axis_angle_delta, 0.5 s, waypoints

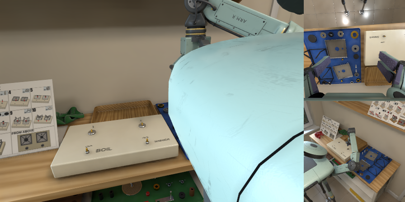R 574 1 275, 0 0 -100, 0 100 0, 120. Base. Camera 33 226 443, 91 -13 -39, -15 -99 -4

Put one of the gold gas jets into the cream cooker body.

position: 0.0 0.0 0.0
base: 10.0 -0.6 0.0
